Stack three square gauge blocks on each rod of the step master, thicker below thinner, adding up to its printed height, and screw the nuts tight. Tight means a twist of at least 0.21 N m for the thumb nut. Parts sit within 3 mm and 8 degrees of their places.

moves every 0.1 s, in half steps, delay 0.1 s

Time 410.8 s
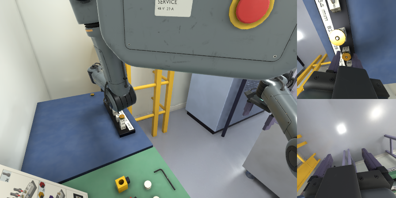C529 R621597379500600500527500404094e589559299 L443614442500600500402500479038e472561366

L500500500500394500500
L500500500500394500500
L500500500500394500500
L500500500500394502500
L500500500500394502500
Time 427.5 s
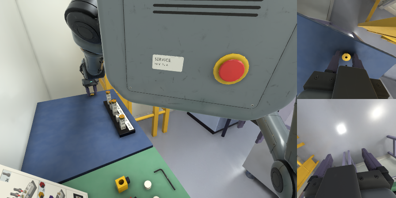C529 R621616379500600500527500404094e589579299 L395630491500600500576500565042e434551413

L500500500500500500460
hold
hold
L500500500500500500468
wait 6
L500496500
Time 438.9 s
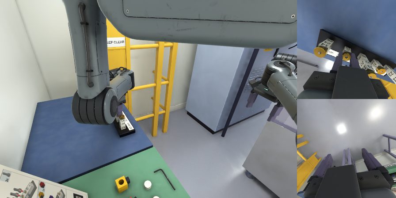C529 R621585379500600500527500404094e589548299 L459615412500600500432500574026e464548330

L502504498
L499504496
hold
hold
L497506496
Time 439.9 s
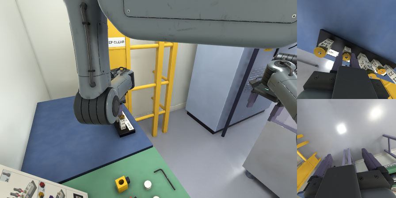C529 R621585379500600500527500404094e589548299 L459615412501600500432501574026e465548330

hold
L495504505
L495504507
L497504507
L500502508
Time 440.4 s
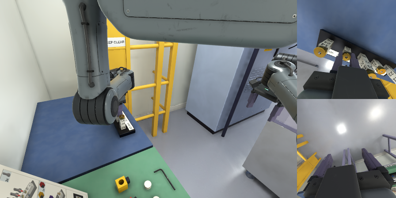C529 R621585379500600500527500404094e589548299 L459615412500600500432501574026e464548330

hold
L501502508
L503502507
L505502507
L507502505
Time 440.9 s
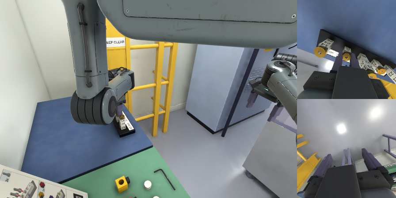C529 R620585379500600500527500404094e589548299 L459615412500600499432500574026e463548330

hold
L507504503
L508504500
L508504499
hold
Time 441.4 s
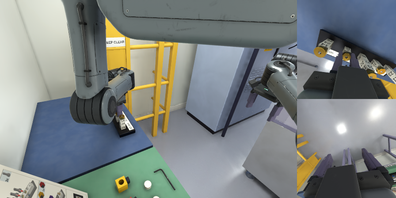C529 R620585379500600500527500404094e589548299 L459615412499600500432500574026e463548330

L507504495
hold
L505504493
L502506491
hold
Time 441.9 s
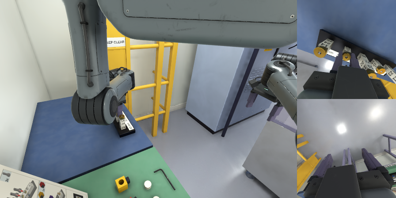C529 R621585380500600500527500404094e589548299 L459615412500600500432499574026e465548329

L500506490
L498506490
L496506491
L494508491
L492508491
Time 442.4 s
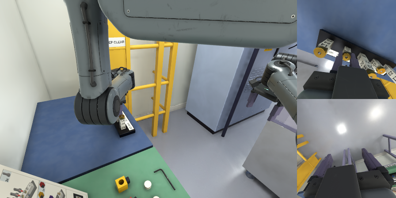C529 R621585380500600500527500404094e589548299 L459615412500600501433499574026e466547329

L491508494
L489506494
L489506496
L487506498
L490506500
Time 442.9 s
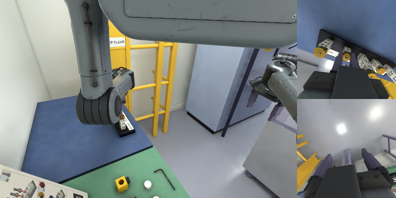C529 R621585379500600500527500404094e589548299 L459615412501600501433500574026e466548329

L492506500
L494506499
L498504498
L500504498
L502504498
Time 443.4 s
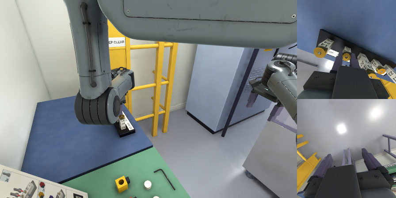C529 R621585379500600500527500404094e589548299 L459615412500600500432500574026e466548329

L502506498
hold
L504506497
L504506499
hold
L506506501
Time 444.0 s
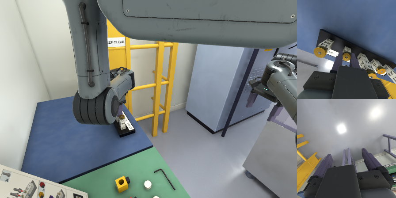C529 R620585379500600500527500404094e589548299 L459615412500600500432500574026e465548330

L510506500
hold
L513504502
L516504501
L518504499
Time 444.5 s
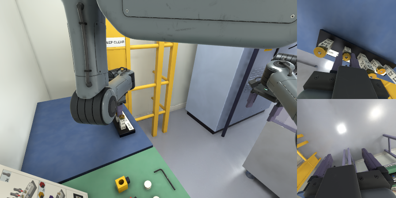C529 R620585379500600500527500404094e589548299 L459615412499600500432499573026e463548330

hold
L514506497
L509506496
L507508497498502498500
hold
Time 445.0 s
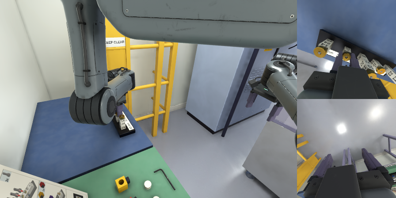C529 R620585380500600500527500404094e589547299 L459615412499600500432499574026e462548330

L506510497
L503510495498500500500
hold
L503508495
hold
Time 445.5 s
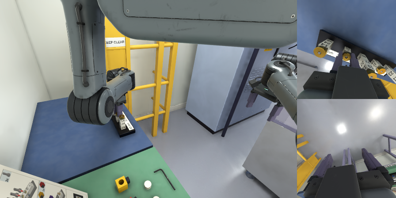C529 R621585380500600500527500404094e589548299 L459615412498600499433499574026e461548330

L503506495500500500500
hold
hold
L505504495
L507502495
L511498492
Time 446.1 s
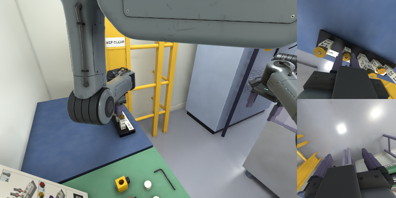C529 R620585380500600500527500404094e589548299 L459615412498600500433499574026e462548330

L512500490
L512502490
L512506490
L512512490
L512514490
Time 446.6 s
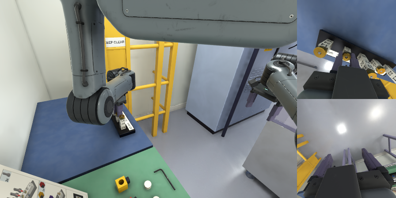C529 R620585380500600500527500404094e589547299 L459615412497600500432498574026e462548330

L510512490
L507510493
L505508493
L503508495
L501506496
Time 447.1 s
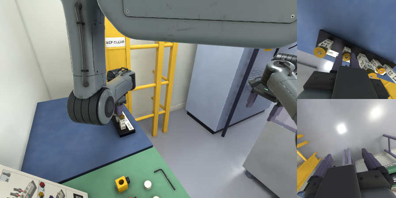C529 R621585380500600500527500404094e589548299 L459615412498600500433498574026e462548330

L499506496
hold
L499504496
L499504496498500500500
L499504494
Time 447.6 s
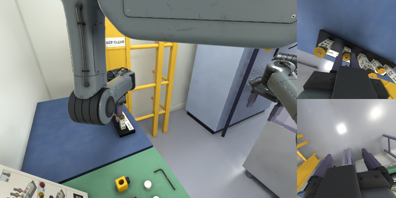C529 R621585380500600500527500404094e589548299 L459615412498600500433499574026e461548330

L499506492
L496506491
L496506489
L493506487
L493506485
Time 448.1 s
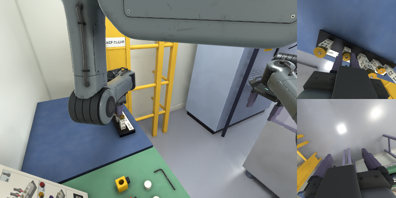C529 R621585380500600500527500404094e589548299 L459615412498600500433499574026e462548329

L491508483
L491508485
L492510489498500500500
L495510493
L495512495500500500500
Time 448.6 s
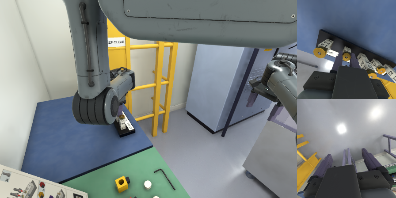C529 R621585380500600500527500404094e589547299 L459615412499600501433499574026e464548329

hold
L497512494
L497510496500498500500
L499510496
L499508496500500500500
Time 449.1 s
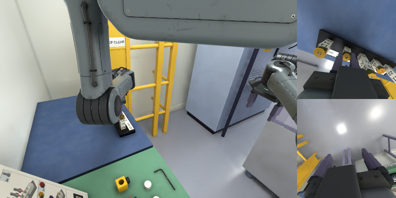C529 R621585380500600500527500404094e589548299 L459615412500600501432499574026e467547329

L499506496
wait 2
L499504496
hold
L492504501
L490502502
L488498502
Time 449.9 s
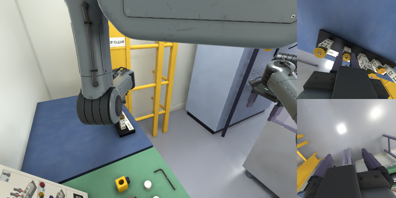C529 R621585379500600500527500404094e589548299 L459615412501600501433500574026e467548329

hold
L487500505
L487502505
L487504505
L489506504
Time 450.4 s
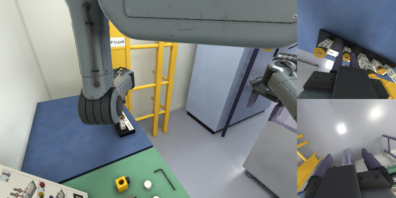C529 R621585379500600500527500404094e589547299 L459615412501600501433500574026e467548330

L490504502
L494504501
L498502498
L500504498
L502504498
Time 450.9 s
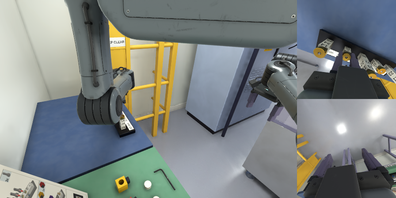C529 R621585380500600500527500404094e589548299 L459615412501600501433500574026e467548329

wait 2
L502506498
hold
L504506499
L506506499
hold
L508506500
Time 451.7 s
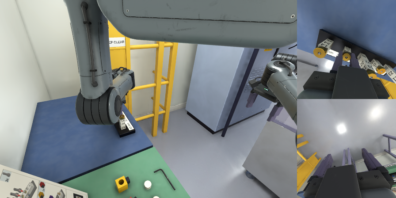C529 R620585379500600500527500404094e589548299 L459615412500600501433499574026e467548329

L512506500
L514504497
hold
L517506495
L515506495
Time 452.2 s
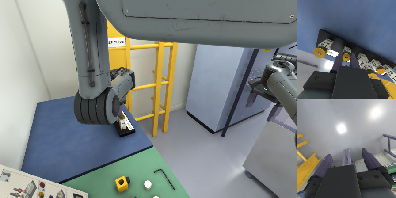C529 R620585380500600500527500404094e589548299 L459615412499600501432498574026e466548329

L513506495
L509506496
L506506497
L504506497
L502506498
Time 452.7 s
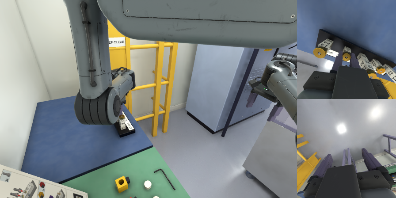C529 R621585379500600500527500404094e589548299 L459615412499600501433498574026e466547329

L500506498
L500504498
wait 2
L497504496
hold
L495506497
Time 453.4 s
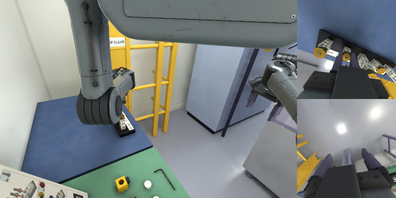C529 R621585380500600500527500404094e589548299 L459615412500600502433499574026e467547329

L495506497500504500500
hold
L495506495498500500500
hold
hold
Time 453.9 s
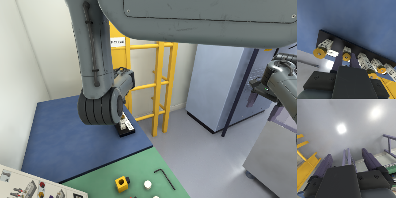C529 R621585380500600500527500404094e589548299 L459615412500600502434499575026e468547329

L493506495498512500500
L493506495496532503500
L493506495496562503500
L493506495496590503500
L493506495498602502500
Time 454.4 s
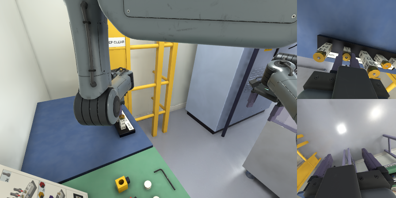C529 R621585380500600500527500404094e589548299 L459615412500600501464500593026e465547327

L493504495498604500500
L493504495498604502500
L493504495498604502500
L493504495498606502500
L493504495498606502500
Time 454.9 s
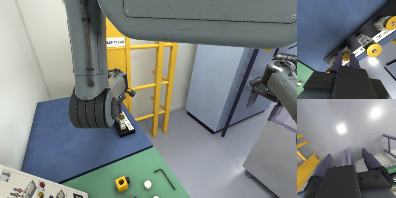C529 R621585380500600500527500404094e589548299 L459615412500600500559500581026e465546323

L493504495498604502500
L493504495498604502500
L493504495498604502500
L493504495500604502500
L493504495500604502500
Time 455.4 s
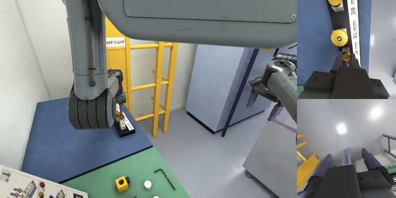C529 R621585380500600500527500404094e589548299 L459615412500600500600500494026e465545322

L493504495498604502500
L495504495498606502500
L495504495498606502500
L495504495498604502500
L495504495498604502500
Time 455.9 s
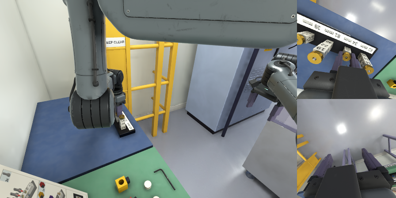C529 R621585380500600500527500404094e589548299 L459615412500600500549500413026e465546325

L495504495498604502500
L495504495500604502500
L495504495500606502500
L495504495498606502500
L495504495498604502500
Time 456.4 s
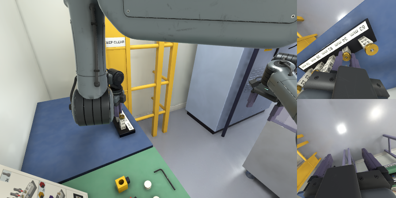C529 R621585380500600500527500404094e589548299 L459615412500600500453500412026e462548331

L495504495498604500500e483504509
L495504495498606500500e491500498
L495504495500606502500e491498496
L495504495498604502500e494502499
L495504495498604500500e492500500
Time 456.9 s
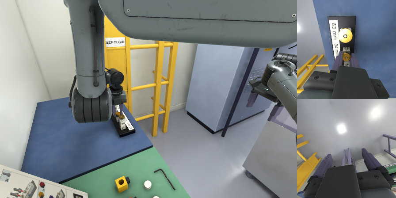C529 R621585380500600500527500404094e589548299 L459615412500600500400500492026e461549332

L495504495498604500500e484498503
L493504495498600502500e481502508
L493504495498576502500
L493504495498548500500
L493504495500524500500
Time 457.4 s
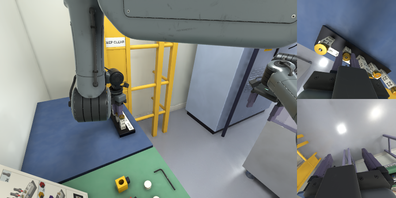C529 R621585380500600500527500404094e589548299 L459615412500600500428500569026e460549335

L493504495500508502500
hold
L493502495498500502500
hold
hold
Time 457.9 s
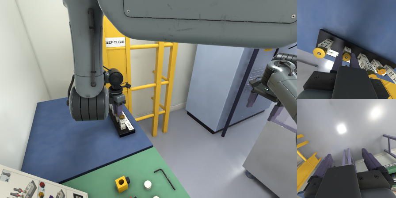C529 R621585380500600500527500404094e589548299 L459615412500600500432500574026e458549335

L498500498500500500500
hold
hold
hold
L498500498500500500512
hold
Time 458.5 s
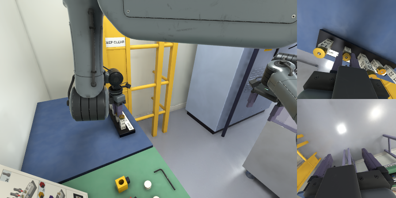C529 R621585379500600500527500404094e589548299 L459615412501600500433500574026e458549335

hold
hold
hold
L500502498498488502500
L497502496498470502500
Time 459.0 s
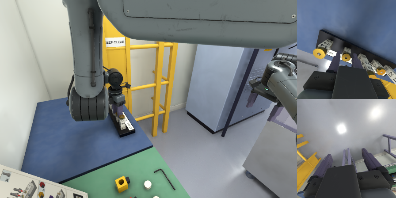C529 R621585379500600500527500404094e589548299 L458615412500600500432500573038e458549335

L497502496500440500500
L498502498500410500500
L500500500500396502500
L500498502500394502500
L500500500502394500500
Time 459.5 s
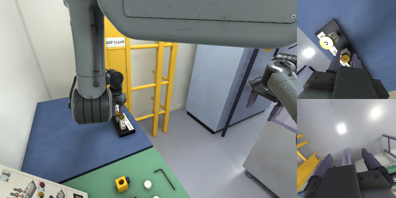C529 R621585379500600500527500404094e589548299 L458616411500600499400500507038e463548329

L500500500502394502500
L500500500500394502500
L500498502500396500500
L500498500500394500500
L500500498500394502500
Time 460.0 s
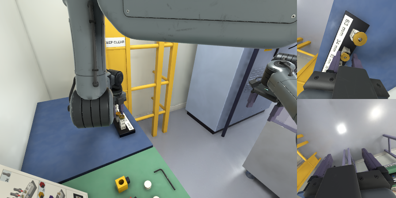C529 R621585379500600500527500404094e589548299 L458615411500600499443500418038e465546325

L500502500500394502500
L500500502502394502500
L500500500500394502500
L498500498500394500500
L498500500500394500500
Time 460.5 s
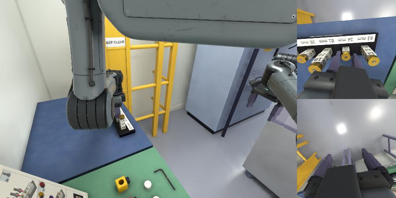C529 R621585379500600500527500404094e589548299 L458616411500600500551500414038e465545322

L502500502500394502500
L500500502500394502500
L498500500500394500500
L502500500500394500500e503506516
L502500500500394502500
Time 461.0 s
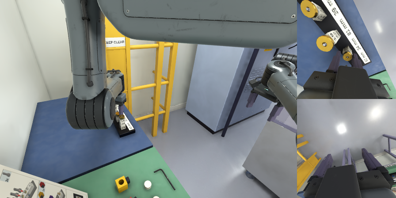C529 R621585379500600500527500404094e589548299 L458616411500600500600500490038e465546324

L500500500500394502500
L498500500500394500500
L500500500500394500500
L500500500500394500500
L498500500500394500500
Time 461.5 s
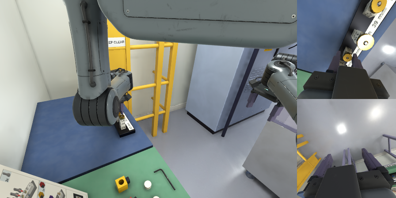C529 R621585379500600500527500404094e589548299 L458615411500600500559500581038e467548329

L500500500500394500500e500506522
L500500500498396502500e492504510
L498502500498396502500e495502505
L500502500500394500500e501500504
L502500500502392500500e500502500
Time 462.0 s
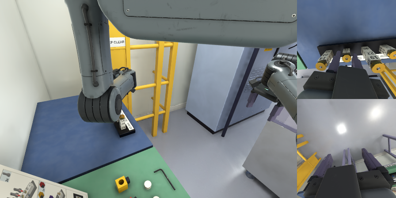C529 R621585379500600500527500404094e589548299 L458616411499600499462500592038e467548333

L500498500500392500500e498500498
L498500500500396500500e498498498
L500500500500418500500
L502500500500446500500e502500498
L500500502500474500500
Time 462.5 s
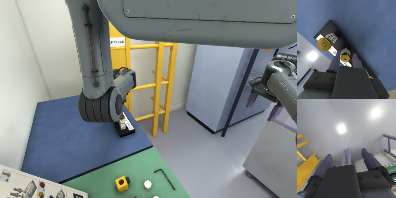C529 R621585379500600500527500404094e589548299 L458616411500600500404500527038e467549333

L498500498
hold
L502500500500500500500
L500500500500500500462
hold
